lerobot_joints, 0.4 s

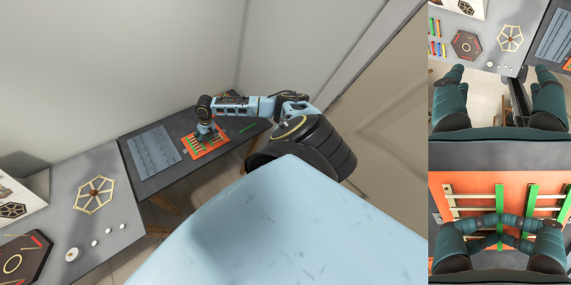R joints 28 62 -48 99 62 -79 -46, 426 -341 817, 0 0 -100, 24 97 0, 1, tips 19 -8 108, 19 9 108, -19 8 108, -19 -8 108. L joints 97 40 -70 76 -90 115 -53, 533 249 1180, 0 0 -100, 0 -100 0, 112, tips 19 66 131, 19 -66 131, -19 -66 131, -19 66 131. Torso joints 745. Base. Head -47 57. Camera 102 -52 1432, 38 -40 -84, -73 -69 0
{"right_j1.pos": 27.7, "right_j2.pos": 61.7, "right_j3.pos": -48.0, "right_j4.pos": 99.4, "right_j5.pos": 62.1, "right_j6.pos": -78.7, "right_j7.pos": -46.3, "right_grip.pos": 1, "right_thumb_x.pos": 18.6, "right_thumb_y.pos": -8.2, "right_thumb_z.pos": 108.3, "right_index_x.pos": 18.6, "right_index_y.pos": 8.6, "right_index_z.pos": 108.1, "right_middle_x.pos": -18.6, "right_middle_y.pos": 8.4, "right_middle_z.pos": 108.3, "right_ring_x.pos": -18.6, "right_ring_y.pos": -8.4, "right_ring_z.pos": 108.2, "left_j1.pos": 97.4, "left_j2.pos": 40.1, "left_j3.pos": -70.1, "left_j4.pos": 76.2, "left_j5.pos": -90.2, "left_j6.pos": 115.2, "left_j7.pos": -53.0, "left_grip.pos": 100, "left_thumb_x.pos": 18.6, "left_thumb_y.pos": 66.1, "left_thumb_z.pos": 131.0, "left_index_x.pos": 18.6, "left_index_y.pos": -66.1, "left_index_z.pos": 131.0, "left_middle_x.pos": -18.6, "left_middle_y.pos": -66.1, "left_middle_z.pos": 131.0, "left_ring_x.pos": -18.6, "left_ring_y.pos": 66.1, "left_ring_z.pos": 131.0, "t1.pos": 745.1, "forward.pos": 0.0, "left.pos": 0.0, "turn_left.pos": 0.0, "pan.pos": -46.7, "tilt.pos": 56.5}

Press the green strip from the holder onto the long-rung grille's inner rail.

{"right_j1.pos": 27.6, "right_j2.pos": 61.2, "right_j3.pos": -48.2, "right_j4.pos": 98.6, "right_j5.pos": 61.8, "right_j6.pos": -78.2, "right_j7.pos": -46.7, "right_grip.pos": 0, "right_thumb_x.pos": 18.6, "right_thumb_y.pos": -7.1, "right_thumb_z.pos": 107.5, "right_index_x.pos": 18.6, "right_index_y.pos": 6.4, "right_index_z.pos": 106.8, "right_middle_x.pos": -18.6, "right_middle_y.pos": 5.4, "right_middle_z.pos": 106.0, "right_ring_x.pos": -18.6, "right_ring_y.pos": -5.8, "right_ring_z.pos": 106.4, "left_j1.pos": 97.4, "left_j2.pos": 39.9, "left_j3.pos": -70.2, "left_j4.pos": 75.8, "left_j5.pos": -90.3, "left_j6.pos": 115.2, "left_j7.pos": -53.1, "left_grip.pos": 100, "left_thumb_x.pos": 18.6, "left_thumb_y.pos": 66.1, "left_thumb_z.pos": 131.0, "left_index_x.pos": 18.6, "left_index_y.pos": -66.1, "left_index_z.pos": 131.0, "left_middle_x.pos": -18.6, "left_middle_y.pos": -66.1, "left_middle_z.pos": 131.0, "left_ring_x.pos": -18.6, "left_ring_y.pos": 66.2, "left_ring_z.pos": 131.0, "t1.pos": 744.9, "forward.pos": 0.0, "left.pos": 0.0, "turn_left.pos": 0.0, "pan.pos": -46.6, "tilt.pos": 56.5}
